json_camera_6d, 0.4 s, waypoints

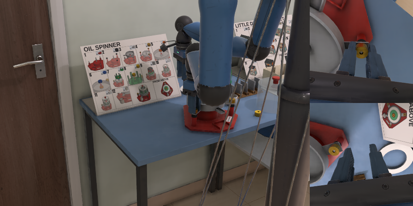R 122 -121 1746, 1 91 41, -41 -37 83, 31. L 153 22 1543, 1 91 41, -64 32 -70, 22. Base. Camera 749, -1 -91 -42
{"right": {"position": [0.122, -0.121, 1.746], "rotation": [-0.912, 0.175, -0.372, -0.411, -0.374, 0.831], "gripper": 0.031}, "left": {"position": [0.153, 0.022, 1.543], "rotation": [0.771, 0.251, -0.585, -0.637, 0.323, -0.700], "gripper": 0.022}, "base": [0.000, 0.000, 0.000]}

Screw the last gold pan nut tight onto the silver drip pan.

{"right": {"position": [0.122, -0.122, 1.746], "rotation": [-0.912, 0.175, -0.372, -0.411, -0.375, 0.831], "gripper": 0.031}, "left": {"position": [0.154, 0.022, 1.542], "rotation": [-0.051, 0.406, -0.912, -0.999, -0.017, 0.048], "gripper": 0.000}, "base": [0.000, 0.000, 0.000]}
